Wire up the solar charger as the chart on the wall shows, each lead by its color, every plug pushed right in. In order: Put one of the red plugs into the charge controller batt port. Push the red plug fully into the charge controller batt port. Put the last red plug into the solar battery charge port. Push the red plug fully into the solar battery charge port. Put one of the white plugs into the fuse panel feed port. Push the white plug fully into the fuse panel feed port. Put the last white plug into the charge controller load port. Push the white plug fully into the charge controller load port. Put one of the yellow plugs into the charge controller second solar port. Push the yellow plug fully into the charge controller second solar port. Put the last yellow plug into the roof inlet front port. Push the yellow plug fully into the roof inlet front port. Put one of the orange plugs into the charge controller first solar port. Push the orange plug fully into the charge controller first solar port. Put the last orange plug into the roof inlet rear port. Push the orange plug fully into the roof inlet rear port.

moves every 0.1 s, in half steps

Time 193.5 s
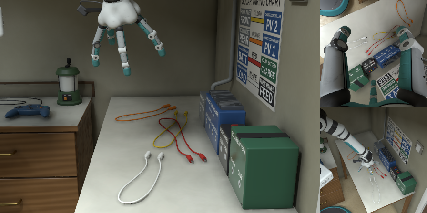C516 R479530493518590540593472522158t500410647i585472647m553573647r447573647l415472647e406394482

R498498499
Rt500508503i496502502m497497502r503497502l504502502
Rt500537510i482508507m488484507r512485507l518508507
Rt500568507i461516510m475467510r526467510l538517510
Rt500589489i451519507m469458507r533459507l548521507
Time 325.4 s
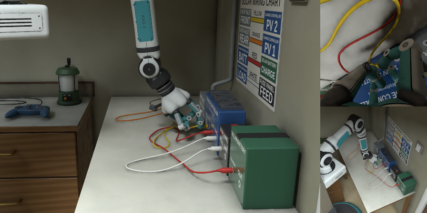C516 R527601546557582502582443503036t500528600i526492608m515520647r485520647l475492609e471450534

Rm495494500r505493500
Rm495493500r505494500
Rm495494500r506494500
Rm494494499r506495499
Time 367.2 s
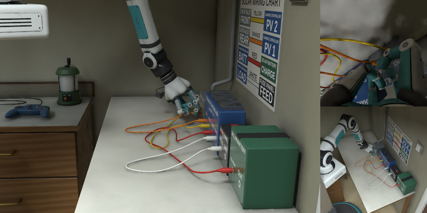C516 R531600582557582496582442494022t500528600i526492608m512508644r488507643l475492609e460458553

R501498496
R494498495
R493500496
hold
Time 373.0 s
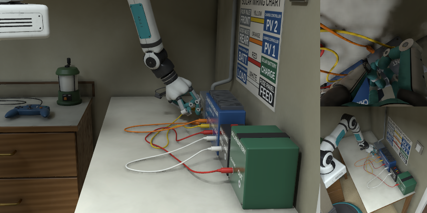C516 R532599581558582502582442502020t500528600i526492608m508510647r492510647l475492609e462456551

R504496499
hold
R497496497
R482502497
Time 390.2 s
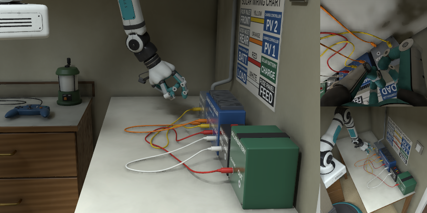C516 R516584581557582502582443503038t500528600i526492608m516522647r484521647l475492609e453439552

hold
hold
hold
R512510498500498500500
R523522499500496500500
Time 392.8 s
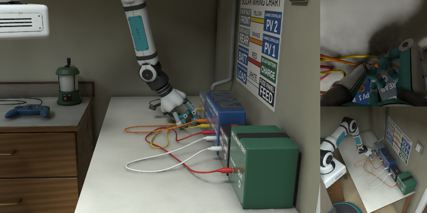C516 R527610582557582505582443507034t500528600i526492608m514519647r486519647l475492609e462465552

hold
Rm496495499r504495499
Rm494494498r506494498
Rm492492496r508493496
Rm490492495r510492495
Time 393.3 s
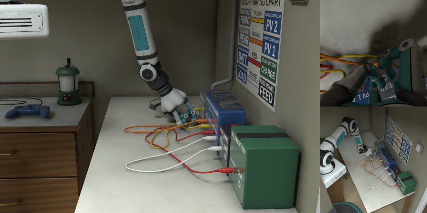C516 R527610582557582506581442507028t500528600i526492608m512514648r488514648l475492609e462464552

Rm489493493r511492493
Rm489495494r512494493
hold
hold
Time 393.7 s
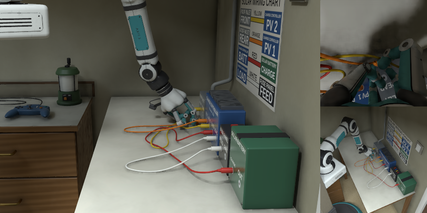C516 R527610582557582506581442507026t500528600i526492608m512512646r488512646l475492609e462464552

R497496497
R497490497
R499476496
R499460496
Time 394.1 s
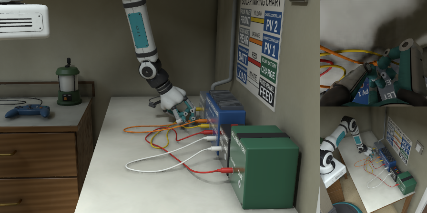C516 R527607582557582506582443507025t500528600i526492608m512511646r488511645l475492609e462462552

R498446499500502500500
R493440498500504500500
R490440495500504500500
R488446493500506500500
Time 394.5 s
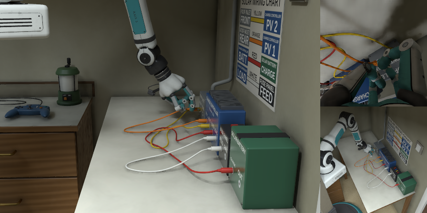C516 R525595581557582504582443505025t500528600i526492608m512511646r488511645l475492609e460451551

R488462495500506500500
R491476497498504501500
R494488495
R499494496500502500500
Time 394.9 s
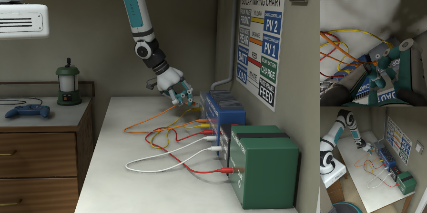C516 R524590581557582502582443504025t500528600i526492608m512511646r488511645l475492609e457446551

R499498496
hold
R498500499
R499512498500504500500
R504528499500508500500
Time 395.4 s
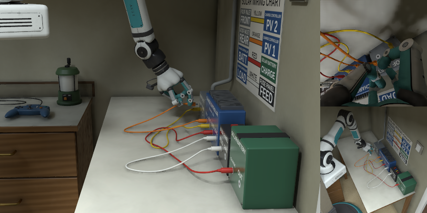C516 R524591581557582501582443502025t500528600i526492608m512511646r488511645l475492609e458447552

R508540500502510499500
R512542498502508499500
R516526497499506498500
R520510496
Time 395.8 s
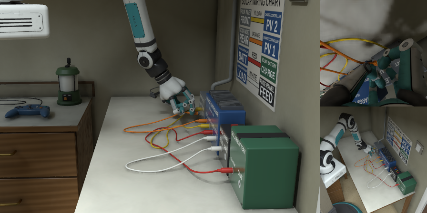C516 R527599581557582498582443497025t500528600i526492608m512511646r488511645l475492609e459455553

R518500499
R518498499
R516496497
R514494498
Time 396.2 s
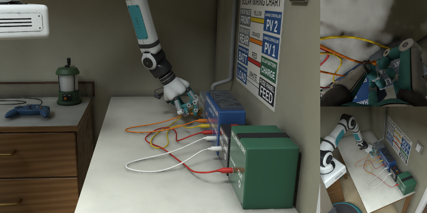C516 R530600581558582498582442497022t500528600i526492608m512508644r489509644l475492609e461457552

R508496498
R499498496
R494498495
R493498498
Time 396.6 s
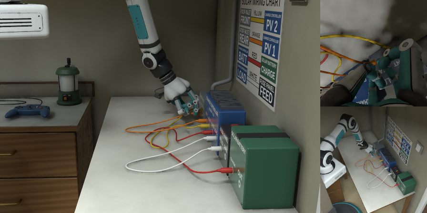C516 R530600581558582498582442497022t500528600i526492608m512508644r489509644l475492609e461457552

R493498498
hold
hold
hold
Rm505506500r495506500
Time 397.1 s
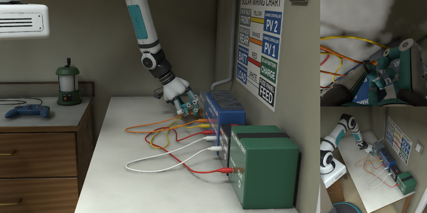C516 R530600581558582498582442497023t500528600i526492608m512510645r489510645l475492609e460457553

hold
Rm505506500r495506500
Rm504507499r496507499
Rm502507501r498506501
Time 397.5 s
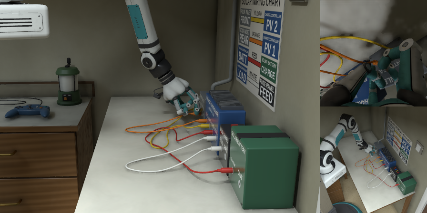C516 R529600581558582498582442497034t500528600i526492608m517516645r484517644l475492609e460457553

Rm499505502r500504502
Rr501502502
Rm498500501
hold
Rm499500500r501500500
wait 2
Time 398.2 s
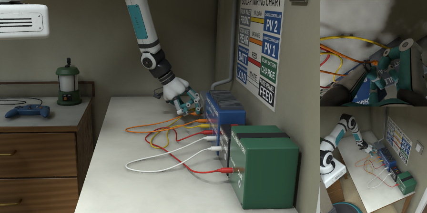C516 R529600581558582498582442497038t500528600i526492608m516521647r484521646l475492609e460457553

R484502496501492502500
R472506496501484502500
R478504496
R491502498502496499500
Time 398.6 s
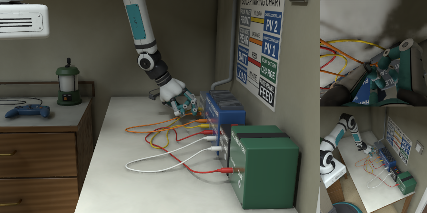C516 R526601581557582502582443503038t500528600i526492608m516521647r484521646l475492609e460456553

R498500499
hold
R499498498500500500500m495494500r505493501
hold
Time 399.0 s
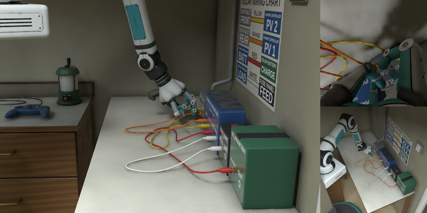C516 R526601581557582502582443503036t500528600i526492608m515520647r485520647l475492609e460456553

Rm495493500
Rm495493500r505493500
Rm496494500r505494500
Rm496494499r506494499
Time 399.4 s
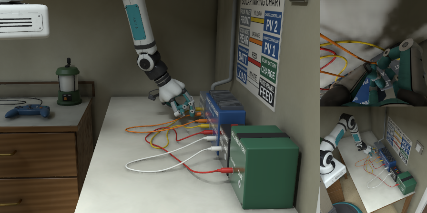C516 R526601581557582502582443503024t500528600i526492608m510513648r490512648l475492609e460456553

Rm494492497r507494498
R499498496m492491496r509492496
Rm490491495r511492494
Rm489493493r510496494
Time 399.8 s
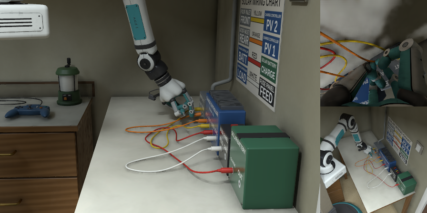C516 R526601581557582502582443503018t500528600i526492608m508508648r492508648l475492609e460456552

Rm490496494r507502497
Rm491501496r506507499
hold
hold
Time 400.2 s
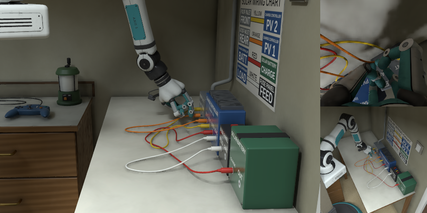C516 R525601581557582502582443503019t500528600i526492608m507509647r491510647l475492609e460456553

R510494497
R520492496
R529490498m499501500r503501499
R533490498m499505502r505504500
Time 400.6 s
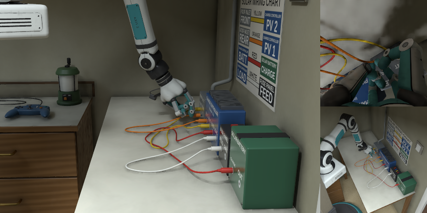C516 R527600581557582502582443503016t500528600i526492608m508504644r490504645l475492609e461456552

R533488498499500498500m498513504r507511503
R532488501m499521508r504517506
R528488502m500522509r501521508
R523490499m500522509r500522509
